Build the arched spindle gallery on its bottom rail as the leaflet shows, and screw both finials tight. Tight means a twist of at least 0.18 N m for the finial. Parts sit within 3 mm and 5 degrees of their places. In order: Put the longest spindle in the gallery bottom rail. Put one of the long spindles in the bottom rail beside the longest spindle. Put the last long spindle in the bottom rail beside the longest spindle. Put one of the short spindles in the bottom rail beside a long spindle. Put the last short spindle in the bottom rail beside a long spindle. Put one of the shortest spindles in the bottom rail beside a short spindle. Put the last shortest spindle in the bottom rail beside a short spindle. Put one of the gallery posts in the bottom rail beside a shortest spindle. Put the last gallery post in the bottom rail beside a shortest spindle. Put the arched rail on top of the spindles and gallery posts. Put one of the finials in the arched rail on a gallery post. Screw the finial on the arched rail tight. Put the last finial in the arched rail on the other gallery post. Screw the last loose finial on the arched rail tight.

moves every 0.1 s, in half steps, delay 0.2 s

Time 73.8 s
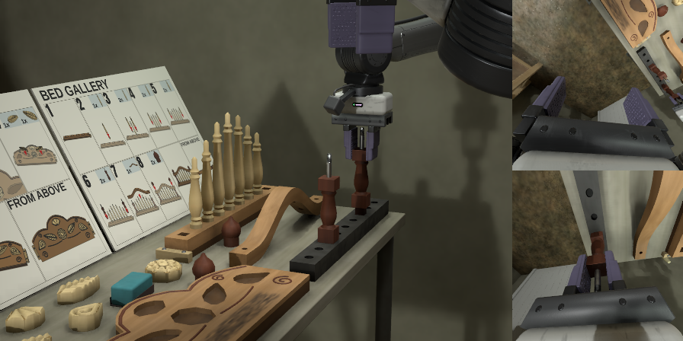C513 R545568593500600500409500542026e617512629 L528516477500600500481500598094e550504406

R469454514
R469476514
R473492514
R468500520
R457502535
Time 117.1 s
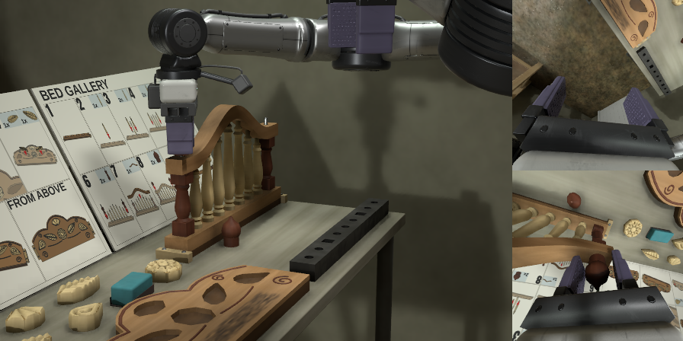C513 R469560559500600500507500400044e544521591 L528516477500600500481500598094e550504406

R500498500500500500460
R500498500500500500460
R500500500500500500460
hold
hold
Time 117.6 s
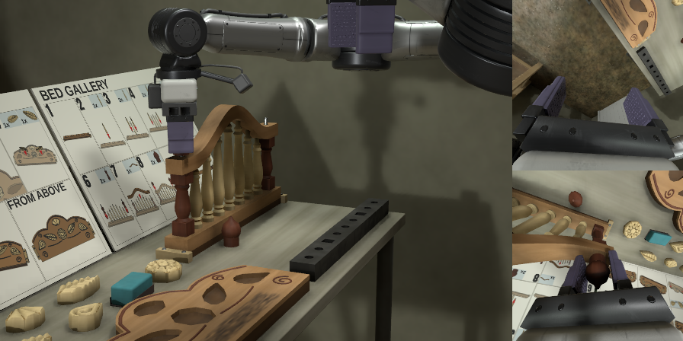C513 R469560559500600500508500400032e544521591 L528516477500600500481500598094e550504406

R500500500500508500500
R500500500500546500500
R500500500500588500500
R500500500500610500500e498500499
R500500500500614500500
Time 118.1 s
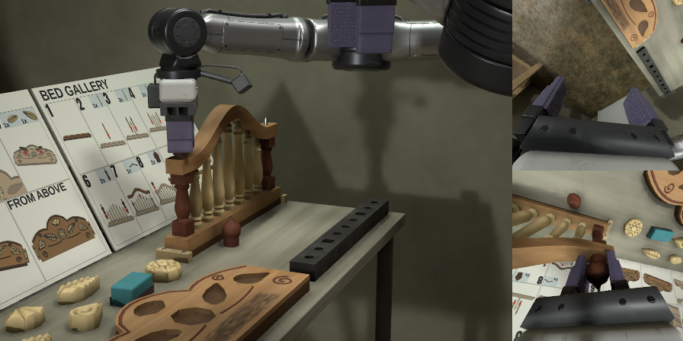C513 R469560559500600500485500401030e544521591 L528516477500600500481500598094e550504406

R500500500500614500500
R500500500500614500500e499498502
R500500500501612498500
R500500500501612498500
R500500500500614500500
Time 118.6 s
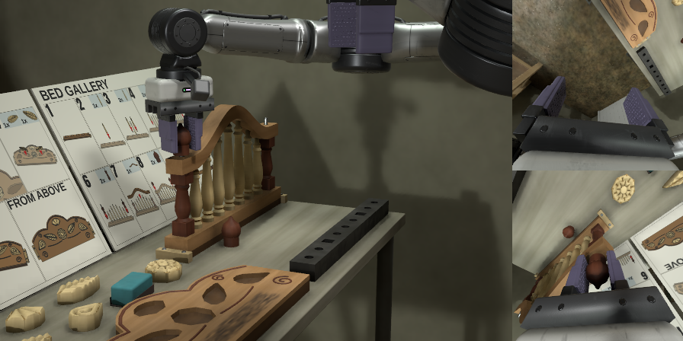C513 R469560559500600500407500463030e544521591 L528516477500600500481500598094e550505406

R502500501500614500500
R502500501501614498500e502496501
R500500500501612498500
R500502500501614498500
R501502498500614500500
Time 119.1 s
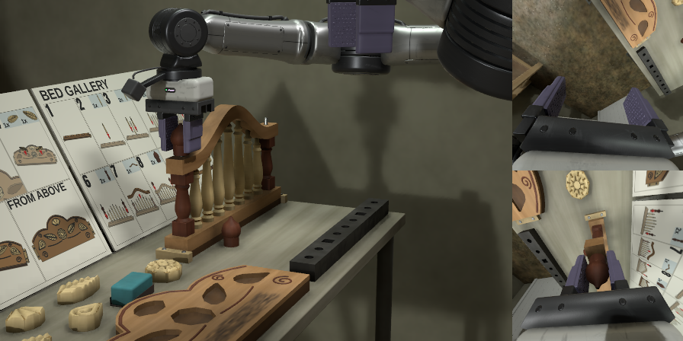C513 R469560559500600500421500562030e544521591 L528515477500600500481500598094e550505406

R503500499500612500500
R502502501500612500500
R500502500498614499500e500500500
R500502500499614497500
R501502498501614498500
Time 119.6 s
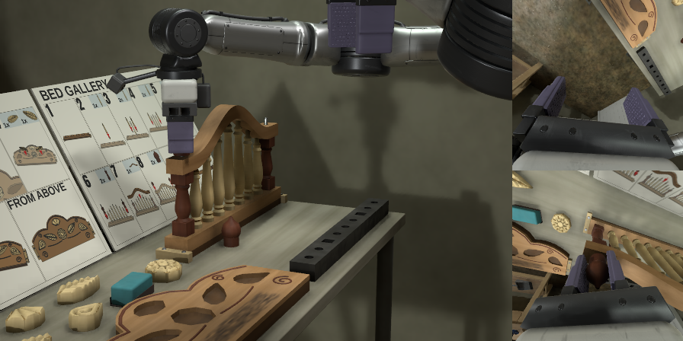C513 R469560559499600500514500599030e544523591 L528516477500600500481500598094e550505406

R503502499500614500500
R503502499500612500500e498502499
R500502500500612500500
R501502498500614500500
R501502498500614500500
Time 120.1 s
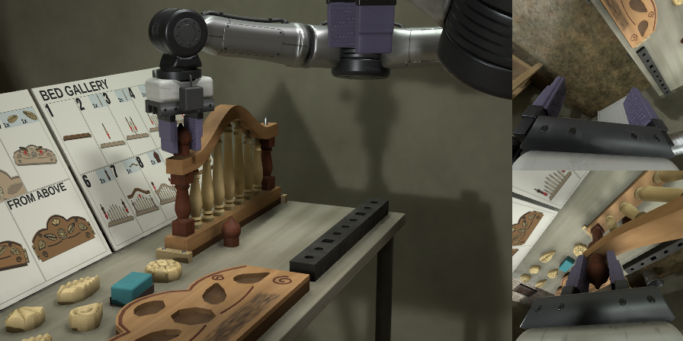C513 R469560559500600500593500538030e544524590 L528515477500600500481500598094e550504406

R501502498500612500500e500498500
R500502500498604499500
R500502500498566499500
R501502498500526500500
hold
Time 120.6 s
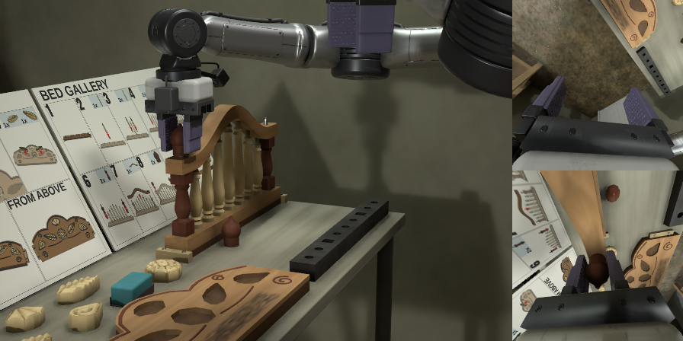C513 R469561559500600500583500444030e544524590 L528516477500600500481500598094e550504406

hold
R500502500498498499515
R500502500498498499514
R501502498500500500500
hold
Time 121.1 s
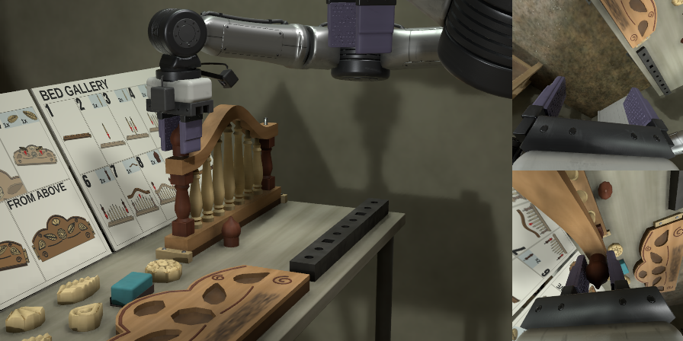C513 R469561559500600500580500440030e543524590 L528516477500600500481500598094e550504406

hold
hold
R499498502500492500500
R500498500500452500500
R500500500500412500500
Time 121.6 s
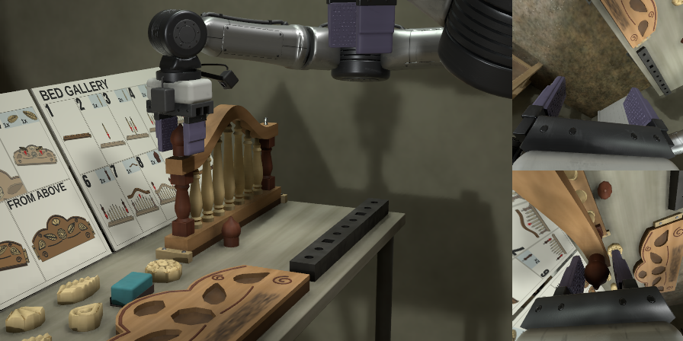C513 R469561559500600500580500440044e543525590 L528516477500600500481500598094e550504406

R500500500498392499500
R500500500498386499500e503490504
R500500500500386500500
R499498502500388500500
R500498500500388500500
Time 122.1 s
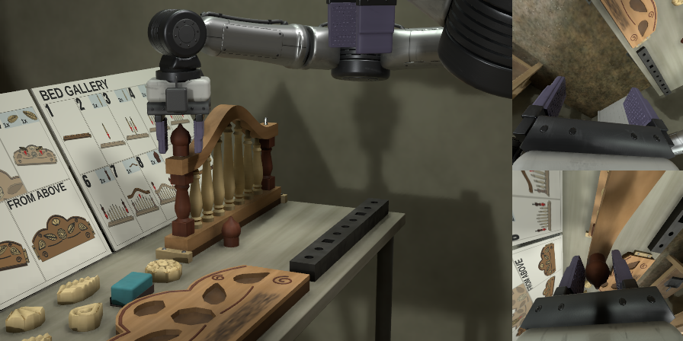C513 R469561559500600500598500521044e544523590 L528516477500600500481500598094e550505406

R500500500500386500500
R500502500500386500500
R500500500498386499500e500494500
R500500500498388499500
R500500500500388500500
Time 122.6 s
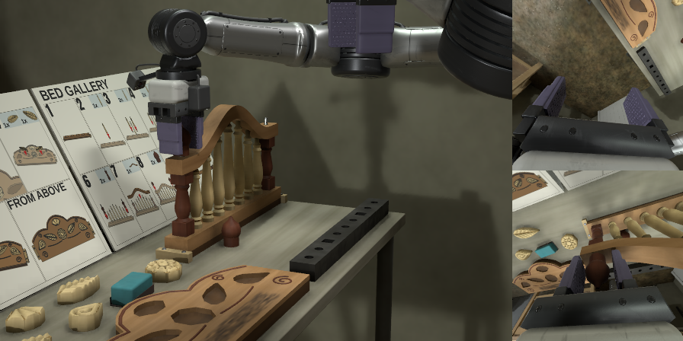C513 R469561559500600500531500595044e544523590 L528516477500600500481500598094e550504406

R500502500500388500500
R501498498500386500500e503490504
R500498500500386500500
R499498502500388500500
R500500500498388499500
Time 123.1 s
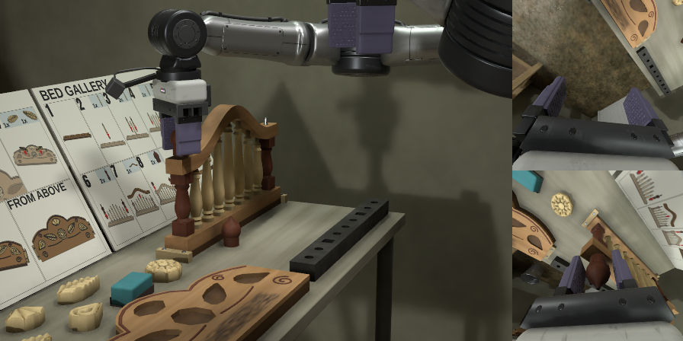C513 R469561559500600500433500575044e544522591 L528516477500600500481500598094e550505406

R501502498500386500500
R500502500500386500500e502494501
R500500500500388500500
R500500500500388500500
R500502500500386500500
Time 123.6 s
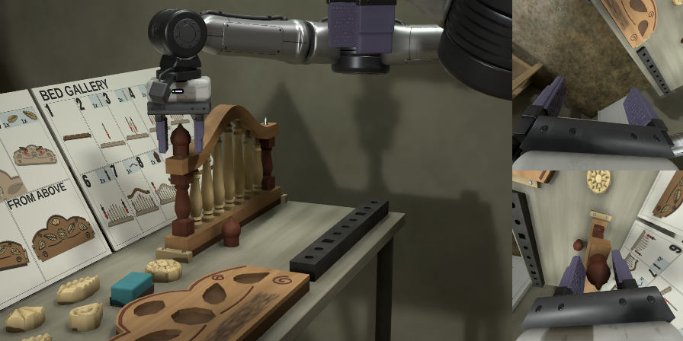C513 R469561559500600500402500480044e544521591 L528515477500600500481500598094e550504406

R500500500498388499500
R500498500498388499500e502496501
R500498500499388502500
R500500500499394502500
R500502500500434500500
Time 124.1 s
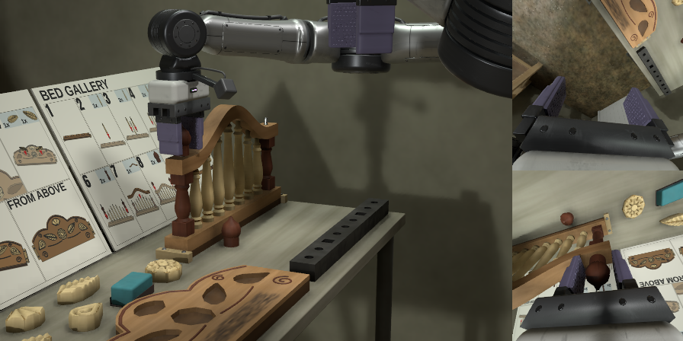C513 R469560559500600500468500405044e544521591 L528515477500600500481500598094e550504406

R500500500500476500500
R500500500500496500500
R500500500500500500460
R500500500500500500460
R500500500500500500460
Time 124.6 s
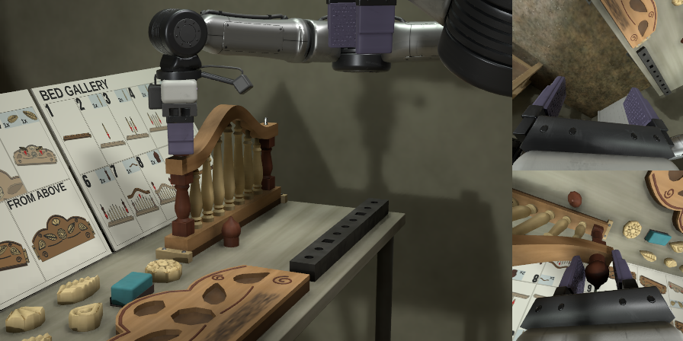C513 R469561559500600500508500400044e544521591 L528516477500600500481500598094e550504406

hold
R500500500500500500465
hold
R500500500500508500500
R500500500500546500500e499492502
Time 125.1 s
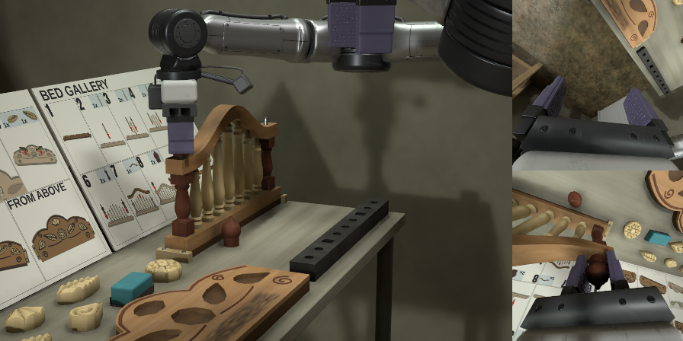C513 R469561559500600500508500400030e544521591 L528516477500600500481500598094e550504406

R500500500500588500500
R500500500500610500500
R500500500501614498500
R500500500501612498500
R500500500501612498500
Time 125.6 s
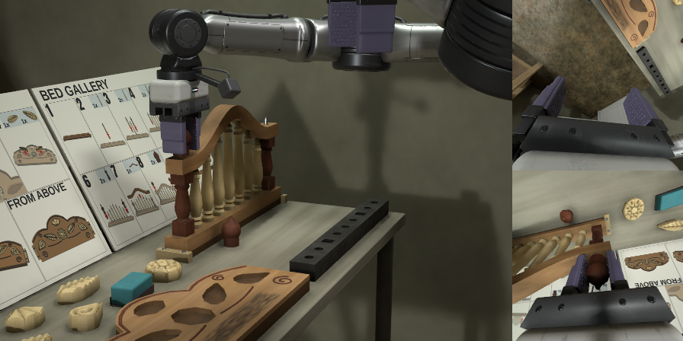C513 R469561559500600500438499422030e544521591 L528515477500600500481500598094e550505407

R502500501501614498500e501498498
R502500501501614498500
R502500501501612498500
R502502501501612498500
R502500501501614498500e498498499
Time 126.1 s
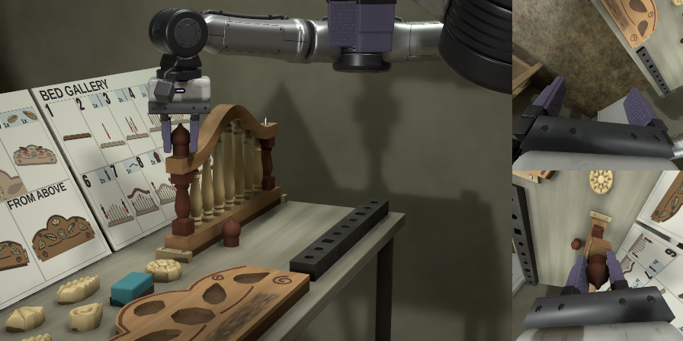C513 R469561559499600500401499514030e544522591 L528516477500600500481500598094e550504406

R502500501499614497500
R502500501499614497500
R503500499501614498500
R501500498501612498500e499500497
R501500498498612499500
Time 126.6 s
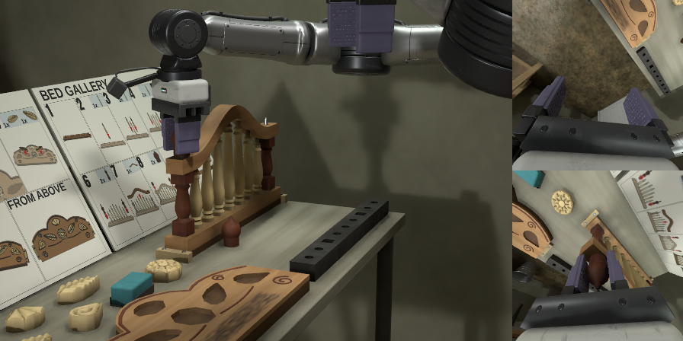C513 R469561559499600500463499593030e544523591 L528515477500600500481500598094e550504406

R500500500498612499500
R501500498498612499500
R501500498500614500500e500500500
R501500498500614500500
R500500500500612500500
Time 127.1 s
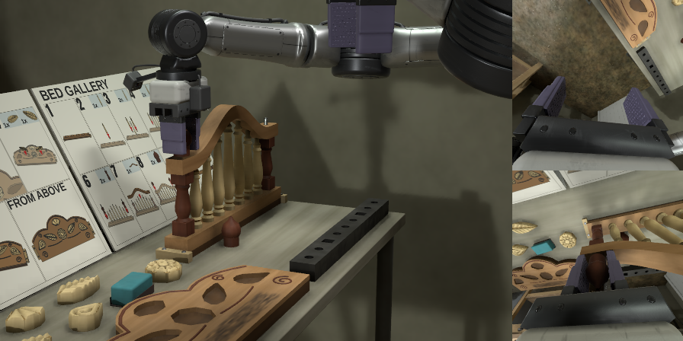C513 R469561559500600500562500579030e544523590 L528515477500600500481500598094e550504406

R500500500500612500500
R500500500500612500500e500500500
R500500500500614500500
R500500500500614500500
R500500500500606500500
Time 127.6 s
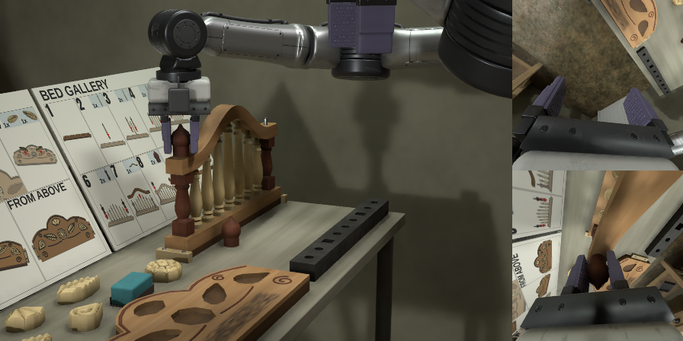C513 R469561559500600500599500487030e544524590 L528515477500600500481500598094e550504406

R500500500500566500500
R500500500500526500500
hold
hold
R500500500500500500514
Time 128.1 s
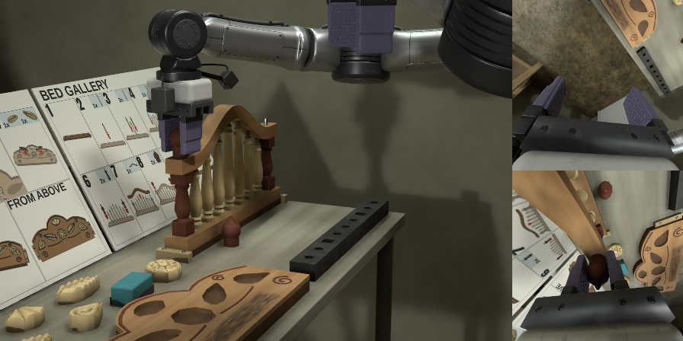C513 R469561559500600500580500440030e544525590 L528516477500600500481500598094e550504406

hold
hold
hold
hold
hold
R500500500500492500500
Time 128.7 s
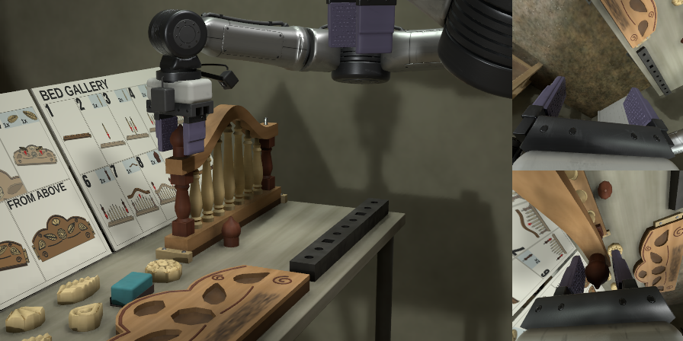C513 R469561559500600500580500440044e544525590 L528516477500600500481500598094e550504406

R500500500500452500500e501490503
R500500500500412500500
R500500500500392500500
R500500500500388500500
R501500498500386500500
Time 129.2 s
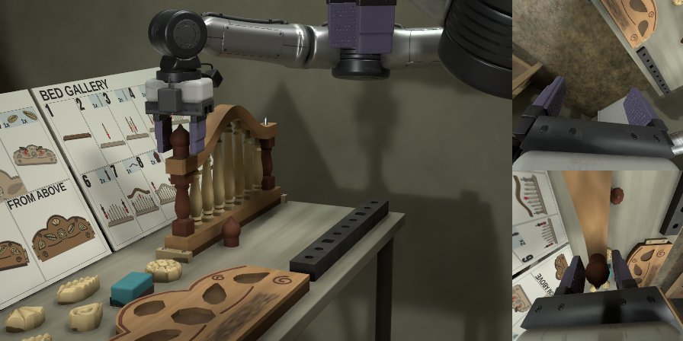C513 R469561559500600500599500489044e544524590 L528515477500600500481500598094e550504406

R500500500500386500500e498494499
R500500500500388500500
R500500500498388499500
R500502500500388500500
R500500500500388500500e501490503
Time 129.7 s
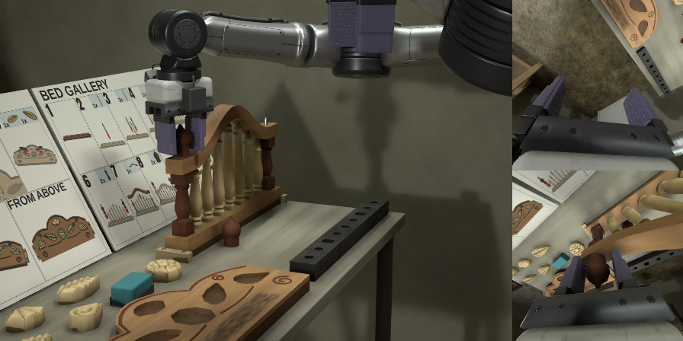C513 R469561559500600500559500581044e544524590 L528516477500600500481500598094e550504406

R500498500500388500500
R499498502500388500500
R500498500500386500500
R500502500500386500500
R500500500500386500500e500496500
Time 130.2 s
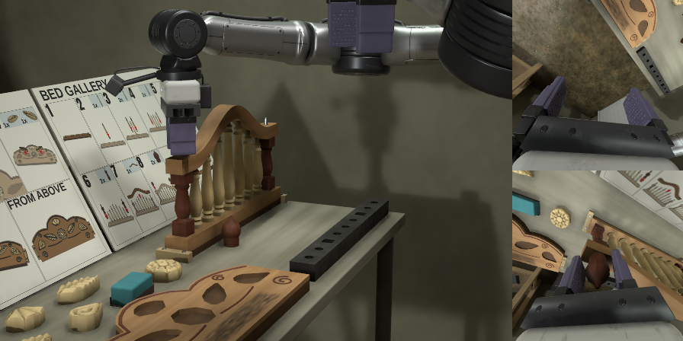C513 R469561559500600500460500592044e544523591 L528515477500600500481500598094e550504406

R500500500500388500500
R500500500500388500500
R500502500500388500500e498496499
R501500498500388500500
R500498500500388500500
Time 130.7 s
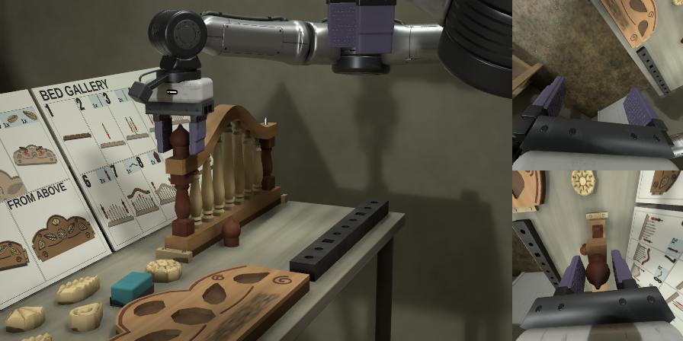C513 R469561559500600500401500512044e544522591 L528516477500600500481500598094e550504406

R500500500500386500500
R500500500500388500500e498496499
R500500500500388500500
R500500500500388500500
R500502500500386500500
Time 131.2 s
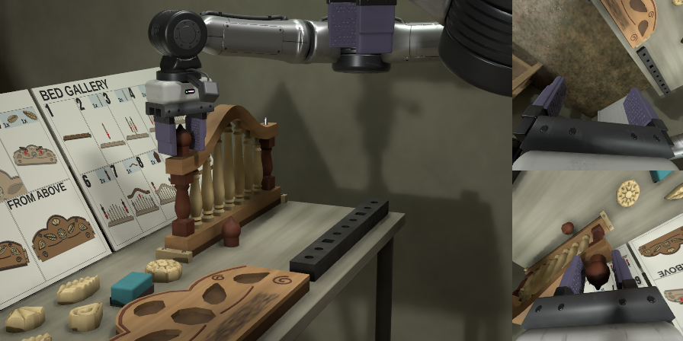C513 R469561559500600500440500420044e544521591 L528515477500600500481500598094e550504406

R500500500498394499500e501490503
R500500500498434499500
R499498502500474500500
hold
R500500500500500500460
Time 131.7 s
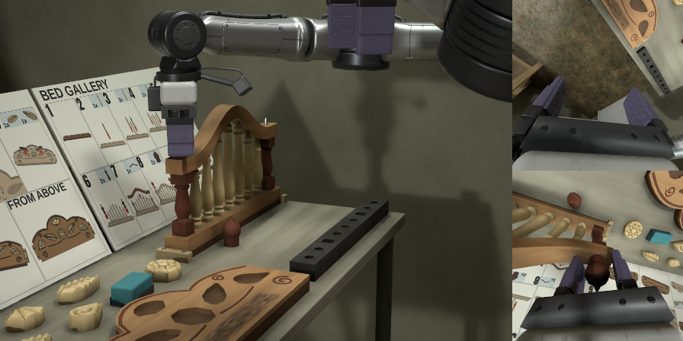C513 R469561559500600500508500400044e544520591 L528515477500600500481500598094e550505407

R500500500500502500460
R500500500500502500460
hold
hold
R500500500500500500465
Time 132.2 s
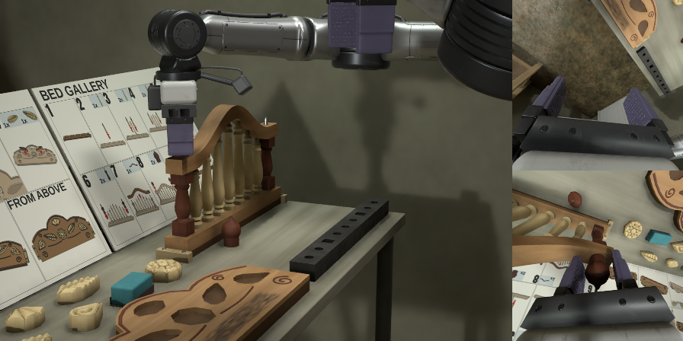C513 R469561559500600500507500400035e544520591 L528516477500600500481500598094e550505407

hold
hold
R500500500500508500500
R500500500500546500500
R500500500500588500500
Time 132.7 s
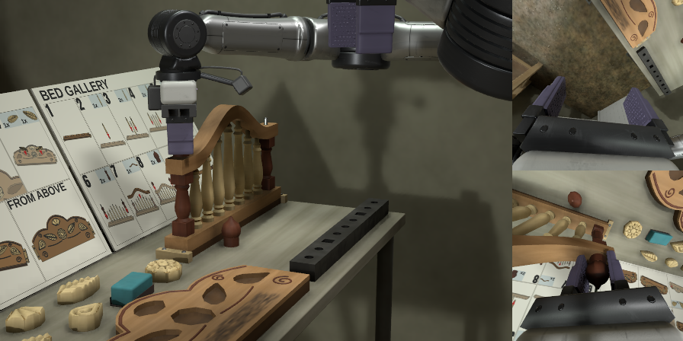C513 R469561559500600500505500400030e544520591 L528516477500600500481500598094e550505406

R500500500500608500500
R500500500500612500500
R500500500500612500500
R500500500500612500500e500498500
R500500500501614498500
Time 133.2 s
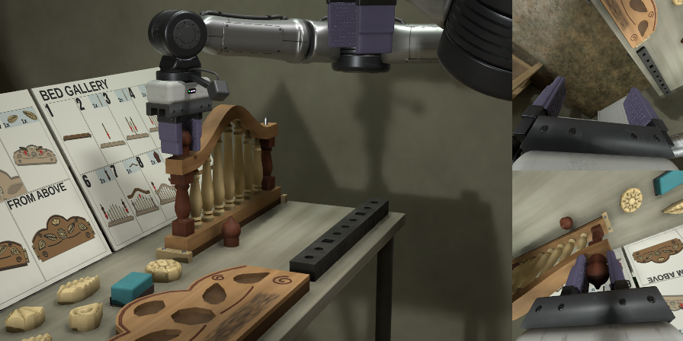C513 R469561559500600500423499436030e544522591 L528516477500600500481500598094e550505406

R500500500501614498500
R503500499501614498500
R503500499500614500500e498502499
R502500501501614498500
R500500500499614497500
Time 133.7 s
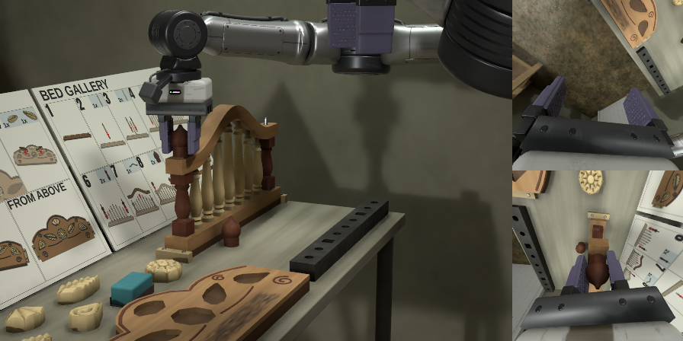C513 R469561559499600500406499535030e544522591 L528515477500600500481500598094e550504406

R500500500499612497500e500496500
R501500498501612498500
R503500499500612500500
R501500498500614500500
R500500500498614499500
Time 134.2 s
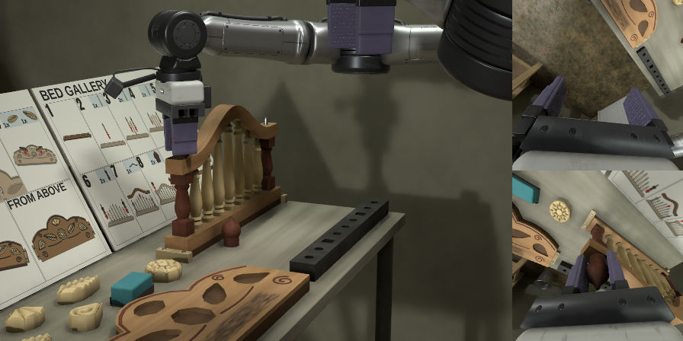C513 R469561559499600501483499598030e544522591 L528515477500600500481500598094e550505406

R500500500498612499500
R500500500500614500500e500498500
R501500498500614500500
R500500500500614500500
R500500500500612500500
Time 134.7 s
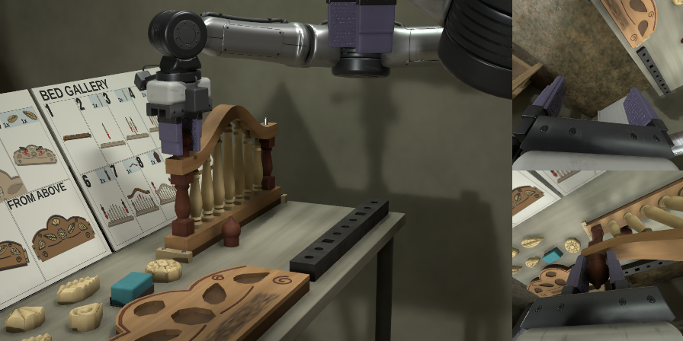C513 R469561559500600500577500564030e544523591 L528515477500600500481500598094e550504406

R500500500500612500500
R500500500500612500500e500500500
R500500500500614500500
R500500500500606500500
R500500500500566500500
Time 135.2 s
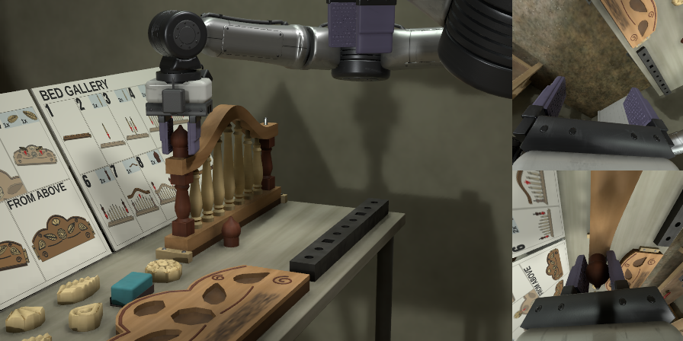C513 R469561559500600500594500466030e544524590 L528515477500600500481500598094e550504406

R500500500500524500500
hold
hold
R500500500500500500514
hold
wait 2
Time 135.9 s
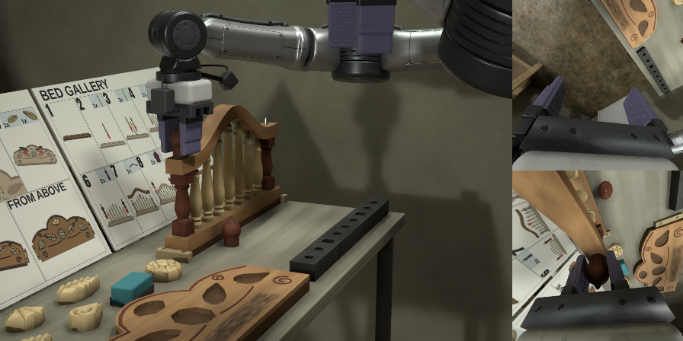C513 R469561559500600500580500440030e544525590 L528516477500600500481500598094e550504406

hold
hold
R502500501500492500500
R502500501500454500500
R500500500500412500500e499490502
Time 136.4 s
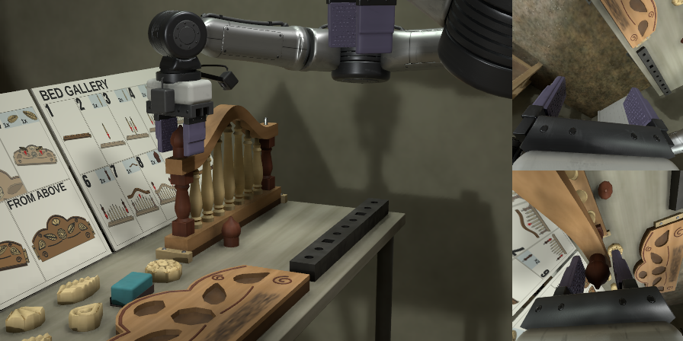C513 R469561559500600500580500440044e544525590 L528516477500600500481500598094e550504406

R498500499500392500500
R500500500500388500500
R501500498500388500500
R500500500500388500500
R500500500500386500500e498494499
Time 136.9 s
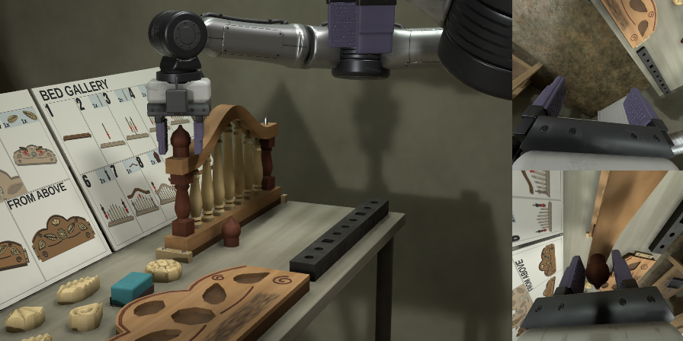C513 R469561559500600500598500520044e544524591 L528515477500600500481500598094e550505406

R500500500500386500500
R500500500500386500500
R500502500500388500500
R500500500500388500500e498494499
R500500500501388498500
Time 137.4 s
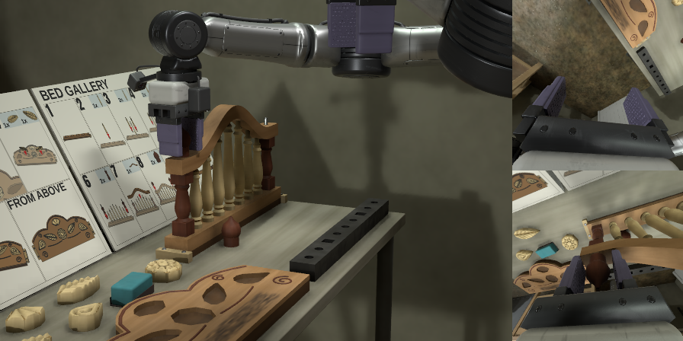C513 R469561559499600500531500595044e544524591 L528516477500600500481500598094e550504406

R500500500500386500500
R500500500500386500500
R500500500500388500500e501490503
R500500500500388500500
R499498502500388500500
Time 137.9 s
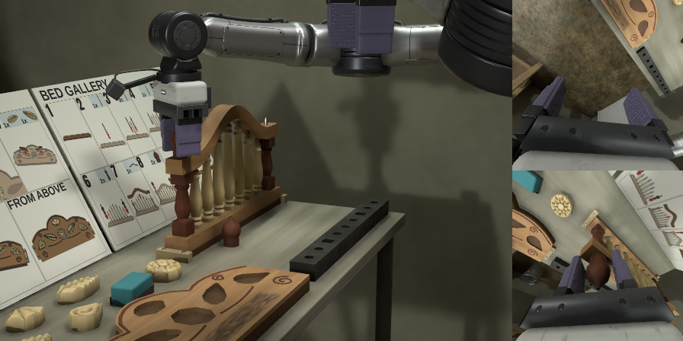C513 R469561559500600500434500575044e544522591 L528516477500600500481500598094e550504406

R500498500500386500500
R501502498500386500500
R501500498500386500500
R500500500500388500500e498494499
R499500502500394500500
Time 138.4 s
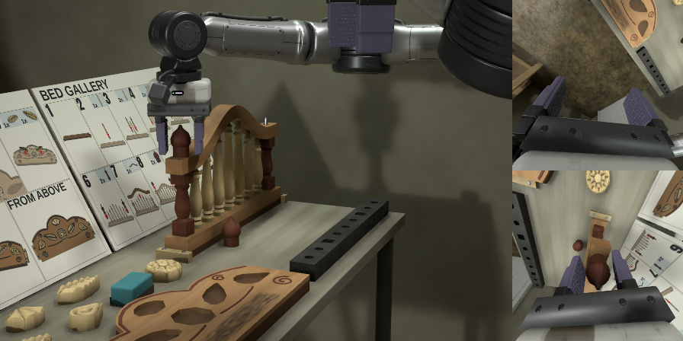C513 R469561559500600500402500481044e544522591 L528515477500600500481500598094e550505406

R500500500500434500500
R500500500500476500500
hold
R500498500500500500493
R500500500
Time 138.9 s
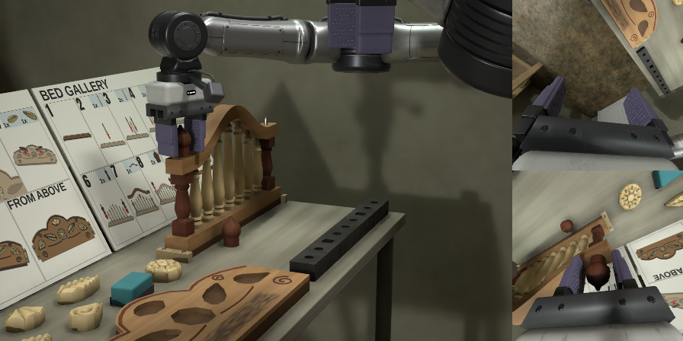C513 R469561559500600500431500428044e544521591 L528516477500600500481500598094e550504406

hold
hold
R500500500500500500493
hold
R500500500500500500493
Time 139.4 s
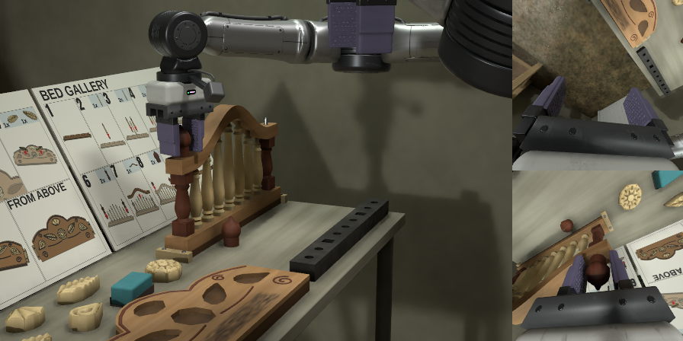C513 R469561559500600500431500428033e544521591 L528516477500600500481500598094e550504406

hold
R500500500500508500493
R500500500500546500500
R500500500500588500500e498500499
R500500500500610500500
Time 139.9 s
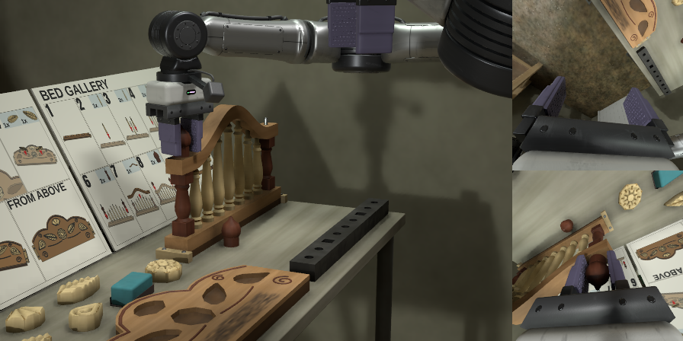C513 R469561559500600500430500429031e544521591 L528516477500600500481500598094e550504406

R500500500500614500500
R500500500500612500500e498498499
R500500500500612500500
R500500500500614500500
R500500500500614500500
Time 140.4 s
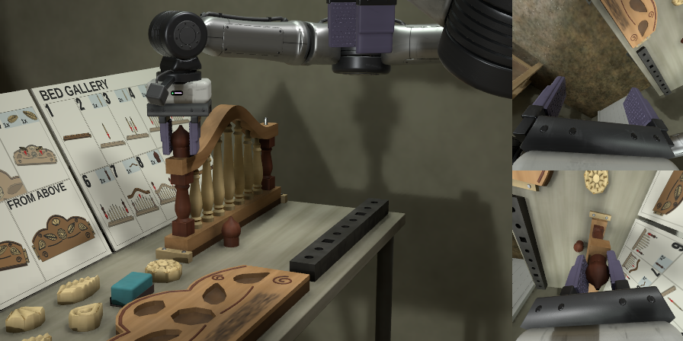C513 R469561559500600500403500524031e544522591 L528515477500600500481500598094e550504406

R500500500501612498500
R502500501501612498500e500496500
R502500501500614500500
R502500501500614500500
R500500500500614500500
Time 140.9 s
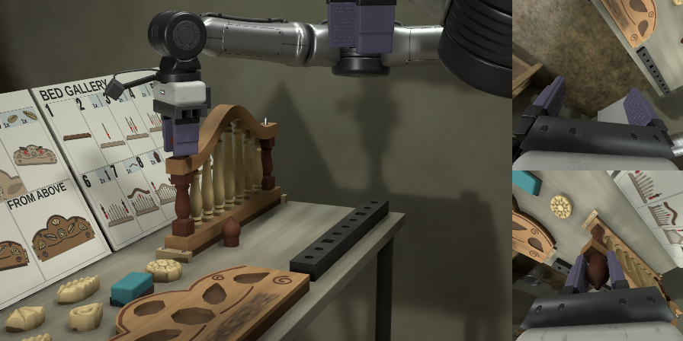C513 R469561559500600500473500596031e544522591 L528516477500600500481500598094e550504406

R500500500500612500500
R500500500501614498500e499502497
R500500500501612498500
R500500500501606498500
R500500500501600498500e502498501
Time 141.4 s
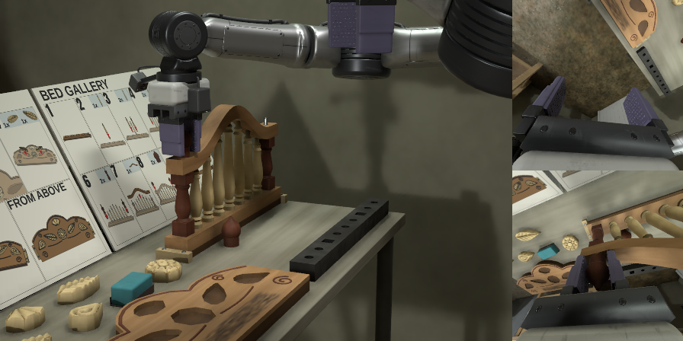C513 R469561559500600500570500572031e544524591 L528515477500600500481500598094e550504406

R503500499503592499500
R503500499503584499500
R501500498500574500500
R499500502500566500500
R501500503500556500500
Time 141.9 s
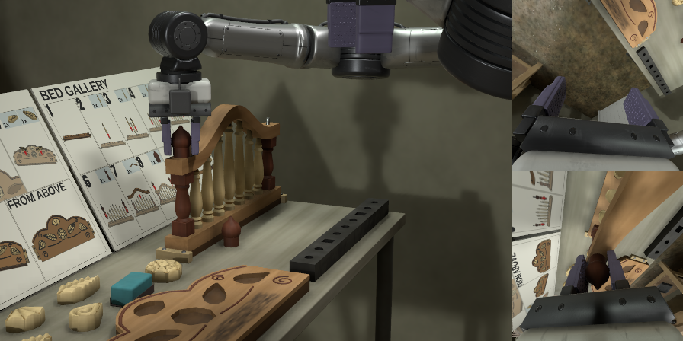C513 R469561558500600500600500497032e544524590 L528515477500600500481500598094e550505406

R500500500500544500500
R500500500500528500500
hold
hold
hold
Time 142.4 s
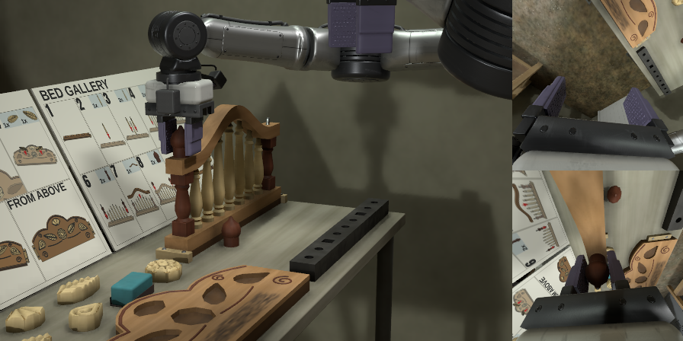C513 R469561559500600500592500461031e543525590 L528516477500600500481500598094e550505406

R500500500500502500514
R500500500500502500513
hold
hold
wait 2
R500486500
